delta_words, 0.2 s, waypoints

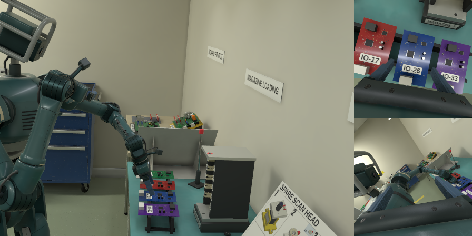R -294 211 1218, 1 12 99, 91 42 -6, 110. L -56 686 1578, 39 92 6, 8 3 -100, 96. Base. Camera 798, 2 23 97, 100 -8 0

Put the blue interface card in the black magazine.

R right 0 L left 22 up 5 tipaway 1 tipright 14 close 36 B500500500
